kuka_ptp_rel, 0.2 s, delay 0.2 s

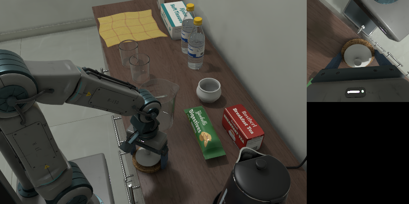R joints -21 -9 -3 143 -1 46 -26, 302 76 833, 0 -1 -100, -71 70 0, 99. Torso joints 341. Camera 198 -484 1621, 16 70 -70, 96 -26 -4

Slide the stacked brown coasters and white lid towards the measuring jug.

PTP_REL {A1 -0.81, A2 -0.55, A3 1.47, A4 0.45, A5 0.36, A6 0.11, A7 2.02}
GRIP(95.7)
